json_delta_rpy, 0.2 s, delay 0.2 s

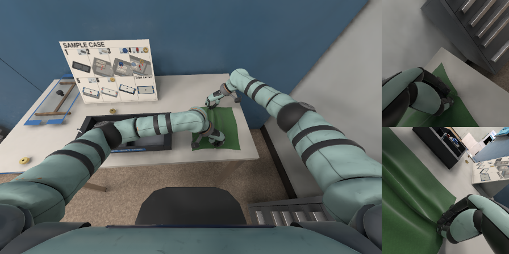R 591 -117 862, 0 0 -100, 3 100 0, 0, tips 13 36 102, 17 46 104, 3 46 104. L 367 -112 862, 0 0 -100, 0 100 0, 0, tips 13 -38 102, 18 -49 105, 4 -48 104. Base. Head 0 52. Camera 113 -1 1396, 55 0 -84, 0 -100 0

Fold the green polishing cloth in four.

{"right": {"position": {"x": 0.7, "y": 0.6, "z": 6.1}, "index": {"index_x": -0.1, "index_y": -1.9, "index_z": -0.5}, "middle": {"middle_x": 0.6, "middle_y": -1.0, "middle_z": 0.3}}, "left": {"position": {"x": 0.4, "y": 0.5, "z": 7.4}}}
